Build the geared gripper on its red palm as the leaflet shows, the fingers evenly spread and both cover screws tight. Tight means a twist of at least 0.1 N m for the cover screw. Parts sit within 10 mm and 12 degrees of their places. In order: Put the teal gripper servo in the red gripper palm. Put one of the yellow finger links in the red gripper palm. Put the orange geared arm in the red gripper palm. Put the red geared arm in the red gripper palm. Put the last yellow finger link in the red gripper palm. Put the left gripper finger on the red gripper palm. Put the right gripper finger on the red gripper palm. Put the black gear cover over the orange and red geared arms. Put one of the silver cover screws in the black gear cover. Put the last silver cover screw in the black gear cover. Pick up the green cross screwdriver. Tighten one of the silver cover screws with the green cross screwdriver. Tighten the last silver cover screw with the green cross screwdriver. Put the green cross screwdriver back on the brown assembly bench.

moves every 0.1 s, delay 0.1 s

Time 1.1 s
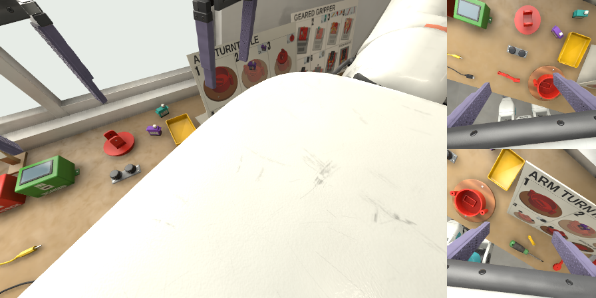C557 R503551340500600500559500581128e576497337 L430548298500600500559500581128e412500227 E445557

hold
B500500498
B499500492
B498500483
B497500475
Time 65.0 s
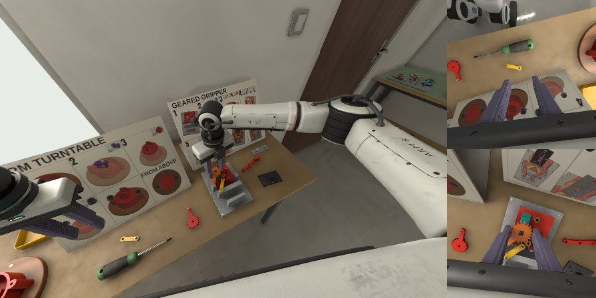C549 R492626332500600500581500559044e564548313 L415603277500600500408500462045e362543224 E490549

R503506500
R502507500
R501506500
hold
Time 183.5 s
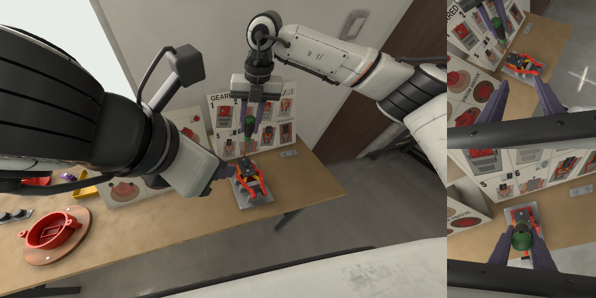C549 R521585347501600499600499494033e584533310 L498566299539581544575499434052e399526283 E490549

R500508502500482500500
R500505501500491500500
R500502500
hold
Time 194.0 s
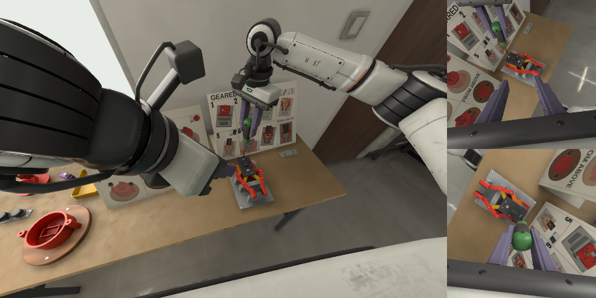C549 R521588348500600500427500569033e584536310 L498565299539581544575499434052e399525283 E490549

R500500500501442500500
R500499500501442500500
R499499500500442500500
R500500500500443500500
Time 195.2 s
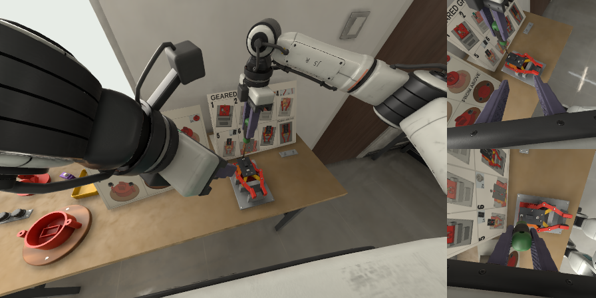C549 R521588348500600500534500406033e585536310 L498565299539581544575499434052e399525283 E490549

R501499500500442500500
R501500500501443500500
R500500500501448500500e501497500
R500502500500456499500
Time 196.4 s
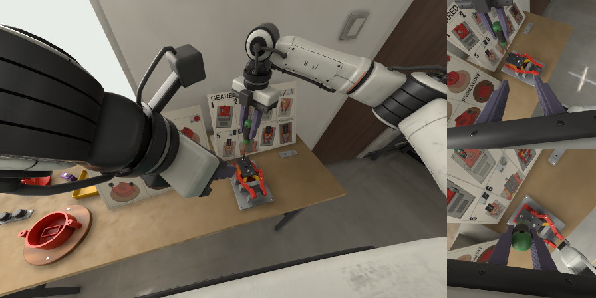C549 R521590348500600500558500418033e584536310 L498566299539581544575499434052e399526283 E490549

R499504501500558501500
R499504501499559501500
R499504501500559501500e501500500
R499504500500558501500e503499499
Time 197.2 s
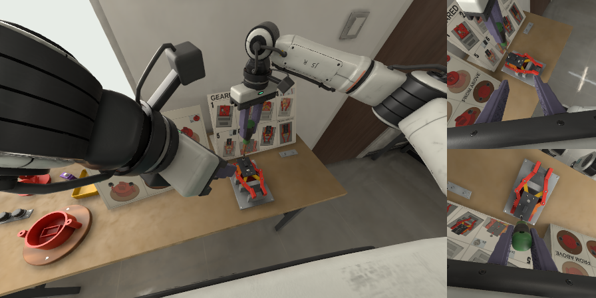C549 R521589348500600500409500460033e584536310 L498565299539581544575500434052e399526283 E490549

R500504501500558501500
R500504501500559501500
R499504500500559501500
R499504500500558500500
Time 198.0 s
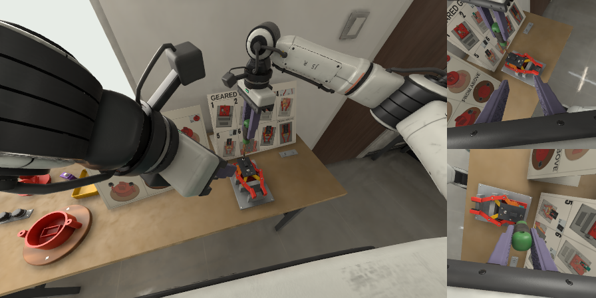C549 R521590348500600500477500597033e584537310 L498565299539581544575499434052e399526284 E490549

R500504500500527500500
R500504501500510500500
hold
hold
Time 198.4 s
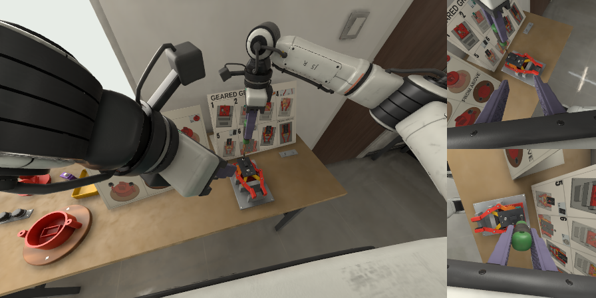C549 R521590348500600500509500600033e584538310 L498565299539581544575499434052e399526284 E490549

R500501500501499501500
R500498500501493500500
R499497501500476500500
R499496501500458500500
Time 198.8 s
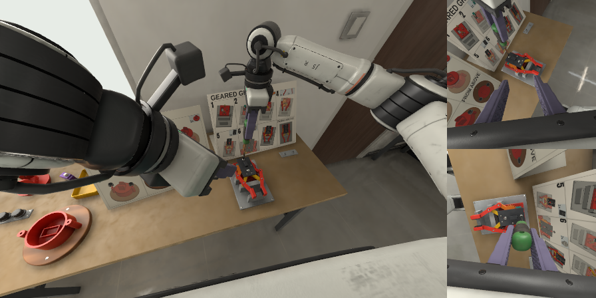C549 R521589348500600500499500600033e584537310 L498565299539581544575499434052e399525283 E490549

R500498500501448500500
R500500500501444500500
R500500500500443500500
R499499500500442500500
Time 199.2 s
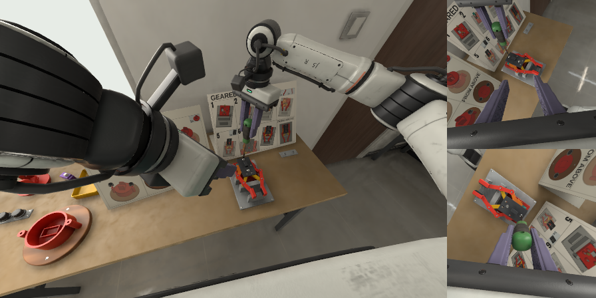C549 R521589348500600500427500569033e584537310 L498565299539581544575499434052e399525283 E490549

R499499500501442500500
R500500500501443500500
R500500500500443500500
R500500500500442500500
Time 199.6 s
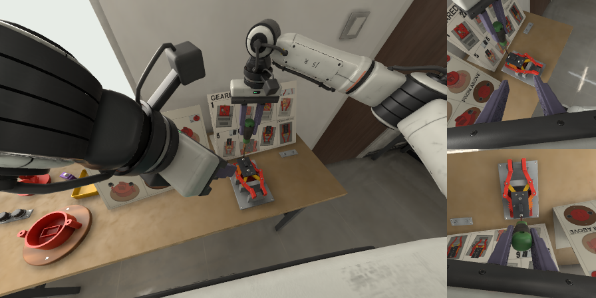C549 R521589348500600500401500487033e584536310 L498565299539581544575499434052e399525283 E490549

R500500499500442500500
R500500499500442500500
R500500499500442500500
R500500500500443500500
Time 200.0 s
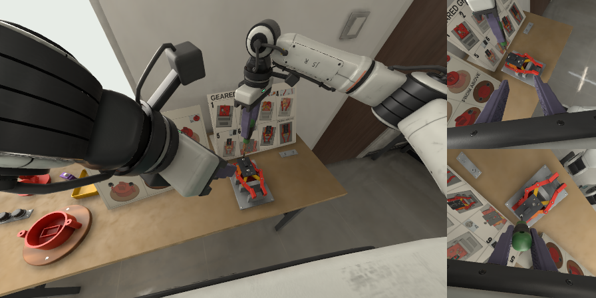C549 R521589348500600500448500414033e584536310 L498565299539581544575499434052e399526283 E490549

R500500500500443500500
R500500500500442500500
R500499499500442500500
R500499499500442500500
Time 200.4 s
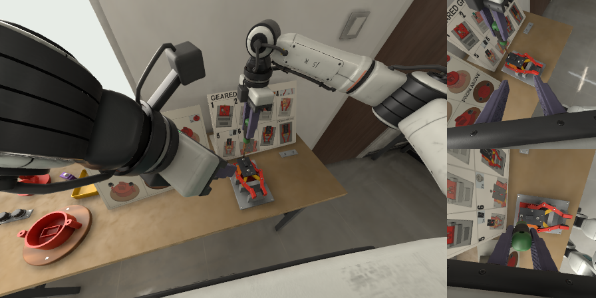C549 R521589348500600500534500406033e584536310 L498565299539581544575499434052e399526283 E490549

R500500500501442500500
R501500500501443500500
R501501500500448500500
R500502500500456500500
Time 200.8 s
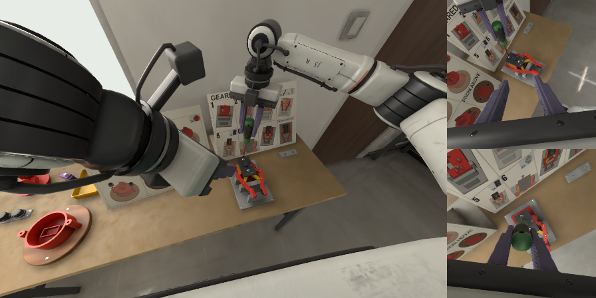C549 R521589348500600501590501457033e585536310 L498565299539581544575499434052e399526283 E490549

R500504500500476500500
R500505500500500500500
R499505500500525500500
R499504500500545500500
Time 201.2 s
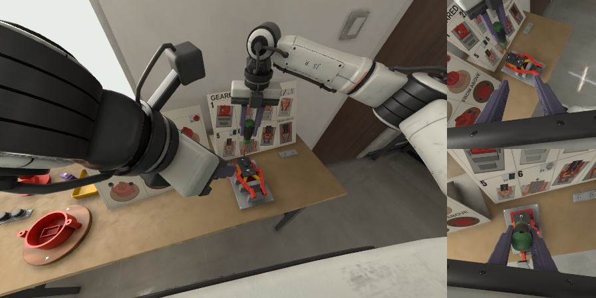C549 R521590348500600500599500486033e585536310 L498565299539581544575500434052e399526283 E490549

R499504500500554501500e503500499
R500504500500557501500e502499499
R500504501499558501500
R499504501499559501500
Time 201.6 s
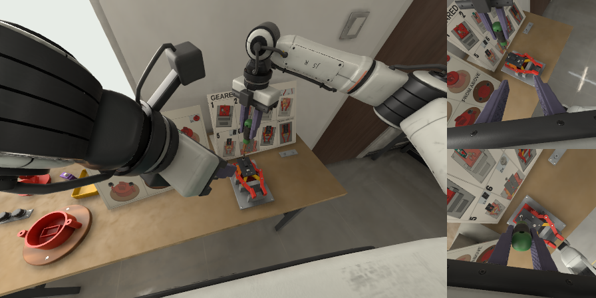C549 R521590348500600501558500419033e585536310 L498565299539581544575499434052e399526284 E490549

R499504500500559501500
R499504500500558501500
R499504501500558501500
R499504501500558501500
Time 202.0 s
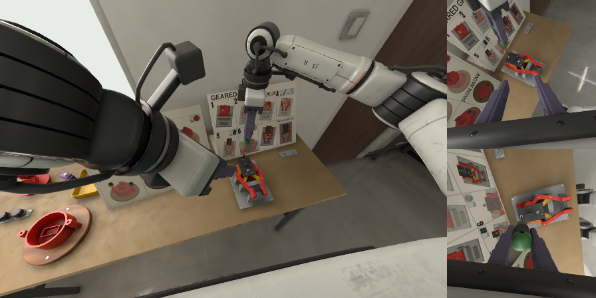C549 R521590348500600500474500404033e584536310 L498565299539581544575500434052e399525284 E490549

R499504501500558501500
R499504501500559501500
R499504501500559501500
R500504501500558501500
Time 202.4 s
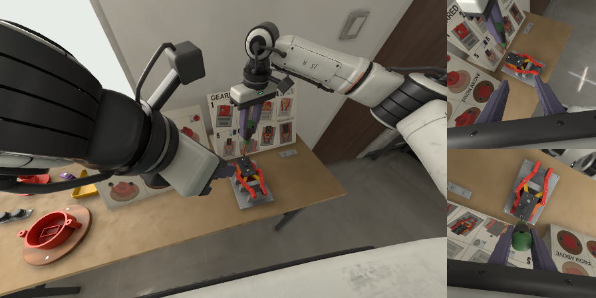C549 R521590348501600500409500460033e584537310 L498565299539581544575500434052e399525283 E490549

R500504501500558501500
R500504501500558501500
R500504501500559501500
R500504501500559501500
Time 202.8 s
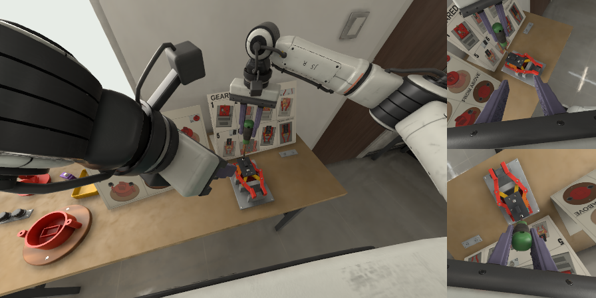C549 R521590348500600500411500545033e584537310 L498565299539581544575500434052e399525284 E490549

R500504500500558501500
R500504500500557500500
R500504501500553500500
R500504501500545501500
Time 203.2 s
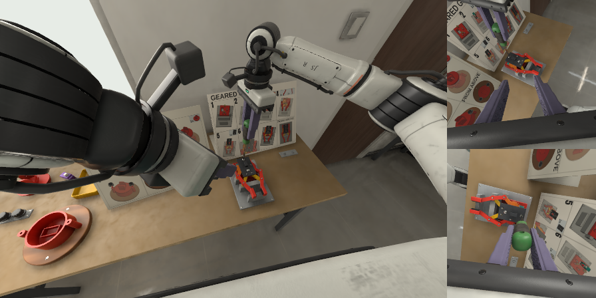C549 R521590348500600500476500597033e584538310 L498565299539581544575499434052e399525283 E490549

R500504501500527501500
R500504501500510500500
hold
hold
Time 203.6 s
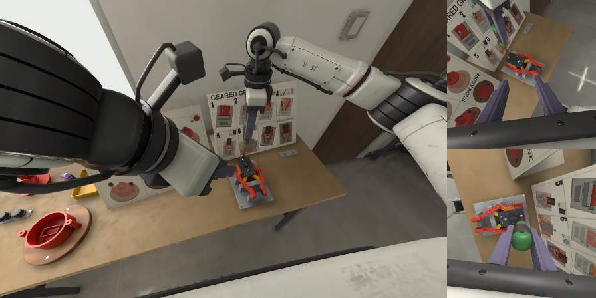C549 R521590348500600500509500600033e584539310 L498565299539581544575499434052e399525283 E490549

R500501500501499501500
R500499500501494501500
R499497501500476500500
R499496501500458500500
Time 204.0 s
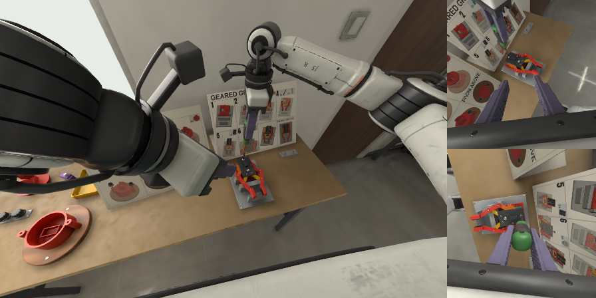C549 R521589348500600500499500600033e584539310 L498565299539581544575499434052e399525283 E490549

R499498500501448500500
R500500500501444500500
R500500500500442500500
R500499500500442500500
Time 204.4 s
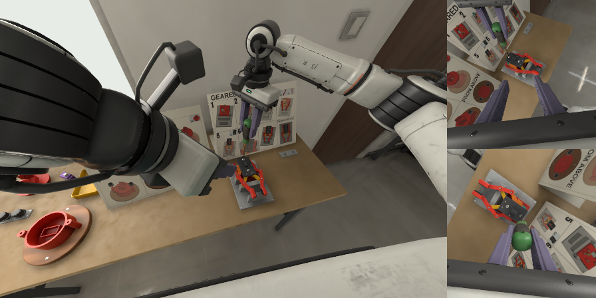C549 R521589348500600500427500569033e584538310 L498565299539581544575499434052e399525283 E490549

R500499500501443500500
R500500500501443501500
R500500500500442500500
R500500500500442500500
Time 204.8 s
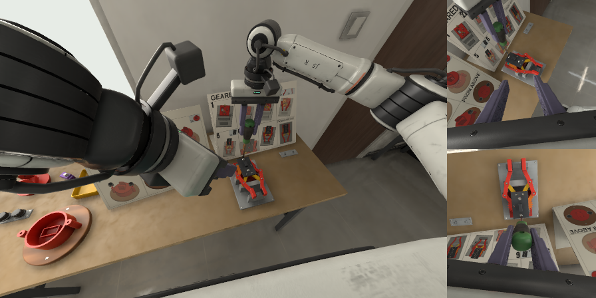C549 R521589348499600500401499487033e584537310 L498565299539581544575499434052e399525283 E490549

R499500500500442500500
R500500499501442500500
R500499499501442500500
R500499500500443500500
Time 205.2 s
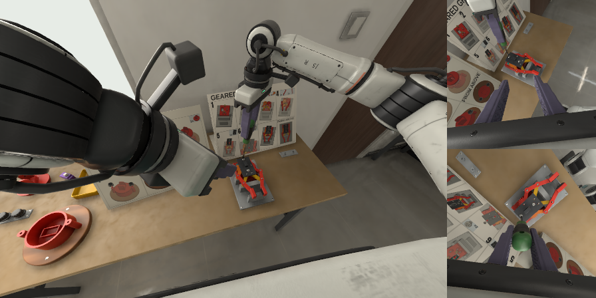C549 R521589348500600500448500414033e584537310 L498565299539581544575499434052e399525283 E490549

R500500500500443500500
R500500500501442500500
R501500500501442500500
R501500500500442499500
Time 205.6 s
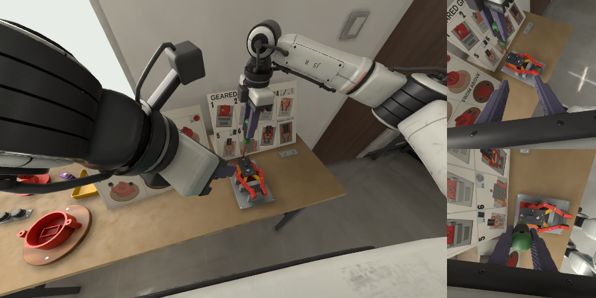C549 R521589348499600501534501406033e585537310 L498565299539581544575499434052e399525283 E490549

R500500500500442499500
R500500500500443500500
R500500499500448500500
R500501500500457500500
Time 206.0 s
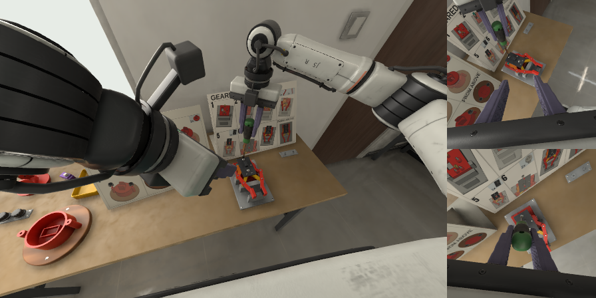C549 R521589348500600500594500466033e585536310 L498565299539581544575499434052e399525283 E490549

R500504500500476500500
R500506500500499500500e503498499
R500505500500525500500e502500499
R500504500500545500500e500503500
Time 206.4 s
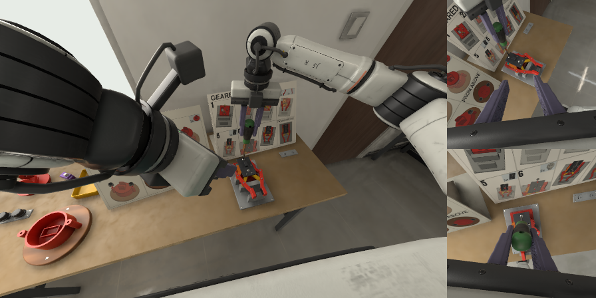C549 R521590348500600500599500487033e585536310 L498565300539581544575500434052e399526284 E490549

R499504500500555500500e500503500
R500504500500558501500e501502500
R500504500500558501500
R500504500500558501500
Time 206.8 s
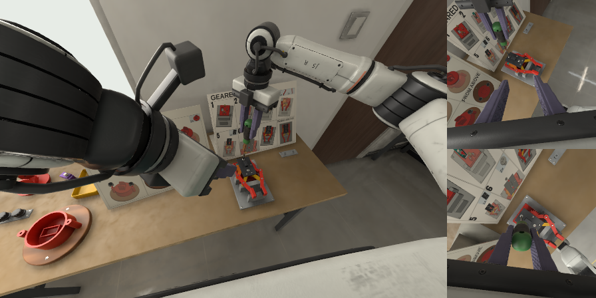C549 R521589348500600500558500418033e584536310 L498565299539581544575499434052e399525283 E490549

R499504500500558501500
R499504500499559501500
R499504501499559501500
R499504500500558501500
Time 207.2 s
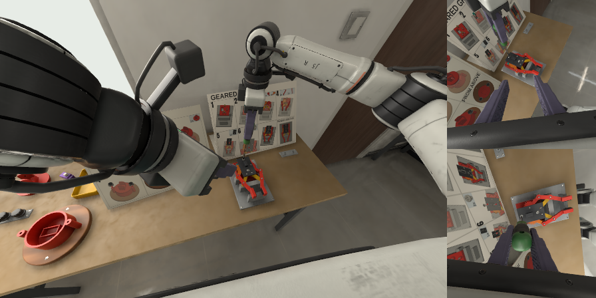C549 R521590348500600500473500404033e584537310 L498565299539581544575499434052e399525283 E490549

R499504500500558501500
R499504501500558501500
R499504501499559501500
R499504501500559501500
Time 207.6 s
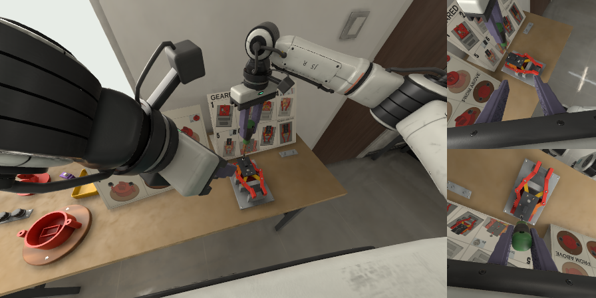C549 R521590348501600500409501459033e584537310 L498565299539581544575500434052e399525283 E490549

R500504500500558501500
R500505501500558501500
R500505501500559501500
R500505501500559501500
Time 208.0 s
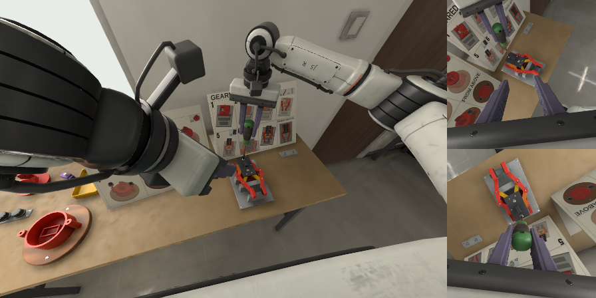C549 R521590348500600500411500545033e584538311 L498565299539581544575500434052e399525284 E490549

R500505500500558501500
R500505500500558501500
R500505501500553501500
R500505501500545501500
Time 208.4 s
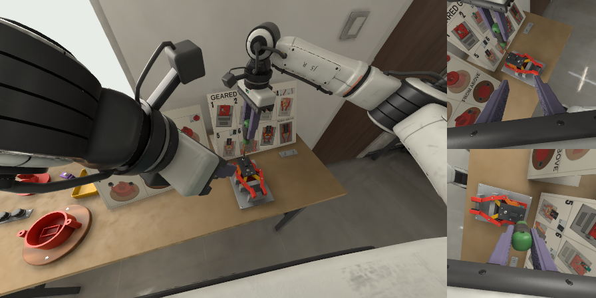C549 R521590348500600500476500597033e584539310 L498565299539581544575500434052e399525284 E490549

R499505501500527500500
R499505501500510500500
hold
hold
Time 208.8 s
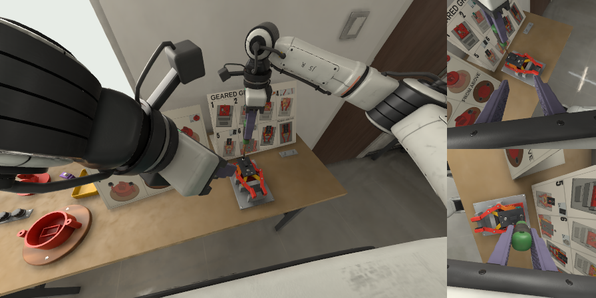C549 R521590348501600500509500600033e583539311 L498565299539581544575499434052e399525284 E490549

R500502501501499501500
R500499501501494501500
R500498501500478501500
R500497501500461501500
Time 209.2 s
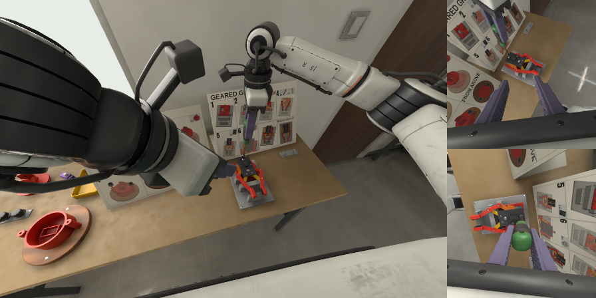C549 R521589348500600500500500600033e584539310 L498565299539581544575499434052e399525283 E490549

R499497500501452501500
R500499500501448500500
R500500500501446500500
R499500500501446500500
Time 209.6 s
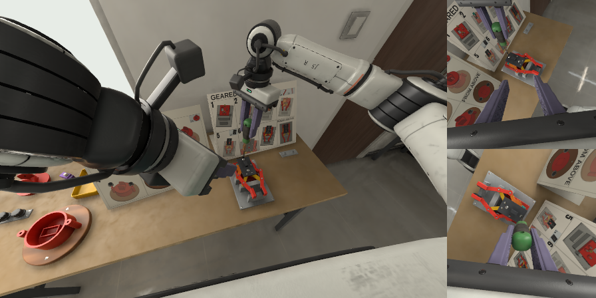C549 R521589348500600500431500573033e584538310 L498565299539581544575499434052e399525283 E490549

R500500500500447500500
R500500500500446500500
R500500499501446500500
R500500499501447500500
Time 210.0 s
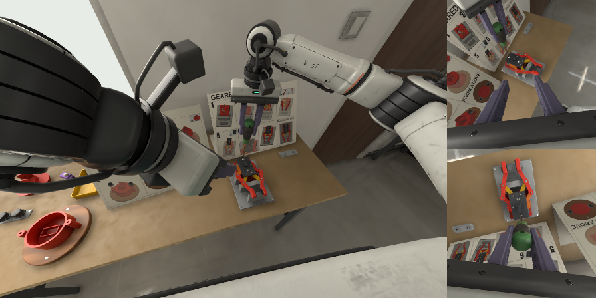C549 R521589348499600500400499498033e584538310 L498565299539581544575499434052e399525283 E490549

R500500500500447500500
R499500500500446500500
R499499500501446500500
R500499499501447500500
